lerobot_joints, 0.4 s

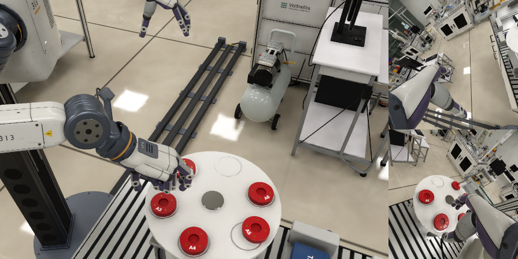R joints 51 108 -58 121 84 -44 21, 420 -476 1179, 0 0 -100, 100 0 0, 74, tips 15 2 124, 24 92 125, 6 92 125, -10 41 66, -21 39 60. L joints 111 13 -88 113 -105 94 -80, 449 -52 1288, 0 0 -100, -100 0 0, 96, tips 15 12 123, 21 -106 124, 4 -106 125, -13 -107 122, -28 -104 102. Torso joints 867. Base. Camera 451 -916 1746, 6 72 -69, 100 -9 0
{"right_j1.pos": 51.0, "right_j2.pos": 108.3, "right_j3.pos": -58.4, "right_j4.pos": 120.6, "right_j5.pos": 84.1, "right_j6.pos": -43.9, "right_j7.pos": 21.3, "right_grip.pos": 78, "right_thumb_x.pos": 15.0, "right_thumb_y.pos": 2.2, "right_thumb_z.pos": 124.3, "right_index_x.pos": 23.7, "right_index_y.pos": 91.8, "right_index_z.pos": 125.0, "right_middle_x.pos": 6.0, "right_middle_y.pos": 91.6, "right_middle_z.pos": 125.4, "right_ring_x.pos": -9.9, "right_ring_y.pos": 40.6, "right_ring_z.pos": 65.9, "right_little_x.pos": -21.5, "right_little_y.pos": 39.4, "right_little_z.pos": 59.6, "left_j1.pos": 111.3, "left_j2.pos": 12.9, "left_j3.pos": -88.5, "left_j4.pos": 113.3, "left_j5.pos": -104.8, "left_j6.pos": 94.2, "left_j7.pos": -80.2, "left_grip.pos": 100, "left_thumb_x.pos": 15.0, "left_thumb_y.pos": 12.0, "left_thumb_z.pos": 123.1, "left_index_x.pos": 21.1, "left_index_y.pos": -105.6, "left_index_z.pos": 124.2, "left_middle_x.pos": 4.0, "left_middle_y.pos": -106.2, "left_middle_z.pos": 125.3, "left_ring_x.pos": -12.6, "left_ring_y.pos": -106.9, "left_ring_z.pos": 121.5, "left_little_x.pos": -28.2, "left_little_y.pos": -104.4, "left_little_z.pos": 102.2, "t1.pos": 866.9, "forward.pos": 0.0, "left.pos": 0.0, "turn_left.pos": 0.0}

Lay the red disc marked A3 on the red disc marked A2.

{"right_j1.pos": 50.6, "right_j2.pos": 108.2, "right_j3.pos": -59.1, "right_j4.pos": 120.7, "right_j5.pos": 83.1, "right_j6.pos": -42.9, "right_j7.pos": 21.9, "right_grip.pos": 78, "right_thumb_x.pos": 15.2, "right_thumb_y.pos": 1.9, "right_thumb_z.pos": 124.3, "right_index_x.pos": 23.6, "right_index_y.pos": 92.0, "right_index_z.pos": 125.0, "right_middle_x.pos": 6.0, "right_middle_y.pos": 91.8, "right_middle_z.pos": 125.4, "right_ring_x.pos": -9.9, "right_ring_y.pos": 40.6, "right_ring_z.pos": 66.0, "right_little_x.pos": -20.9, "right_little_y.pos": 39.3, "right_little_z.pos": 58.9, "left_j1.pos": 111.3, "left_j2.pos": 12.9, "left_j3.pos": -88.5, "left_j4.pos": 113.3, "left_j5.pos": -104.8, "left_j6.pos": 94.1, "left_j7.pos": -80.3, "left_grip.pos": 100, "left_thumb_x.pos": 15.0, "left_thumb_y.pos": 12.0, "left_thumb_z.pos": 123.1, "left_index_x.pos": 21.1, "left_index_y.pos": -105.6, "left_index_z.pos": 124.2, "left_middle_x.pos": 4.0, "left_middle_y.pos": -106.2, "left_middle_z.pos": 125.3, "left_ring_x.pos": -12.6, "left_ring_y.pos": -106.9, "left_ring_z.pos": 121.5, "left_little_x.pos": -28.2, "left_little_y.pos": -104.4, "left_little_z.pos": 102.2, "t1.pos": 866.9, "forward.pos": 0.1, "left.pos": 0.1, "turn_left.pos": 0.0}
